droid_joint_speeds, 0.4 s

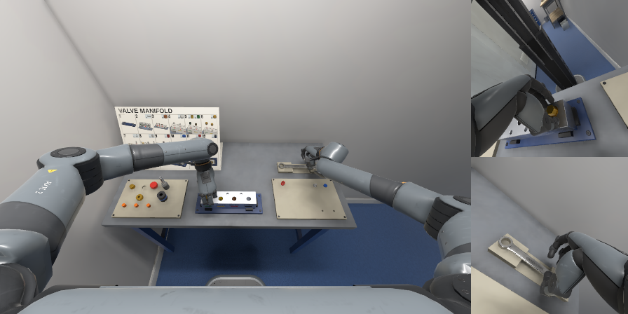R joints 35 57 -66 76 35 -29 53, 638 -350 61, -1 0 -100, 100 0 -1, 16, tips 18 24 107, 26 69 109, 6 44 75, -13 40 66. L joints 59 39 -83 82 107 -80 -116, 453 121 73, 1 0 -100, 95 30 1, 30, tips 16 -23 123, 26 -70 124, 6 -70 124, -13 -40 66. Torso joints 867. Base. Head 0 52. Camera 126 0 751, 62 0 -78, 0 -100 0

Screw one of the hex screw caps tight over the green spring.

[0.00, 0.00, 0.00, -0.01, 0.00, 0.00, 0.00, 0.83, 0.000, 0.000, 0.000, 0.000, 0.000, 0.000, 0.000, 0.000, 0.000, 0.000, 0.000, 0.000, -0.33, 0.61, 0.14, 0.63, -0.02, 1.21, 1.57, 0.68, 0.000, 0.000, 0.000, 0.000, 0.000, 0.000, 0.000, 0.000, 0.000, 0.001, 0.001, 0.003, 0.002, 0.000, 0.000, 0.000, 0.00, 0.00]
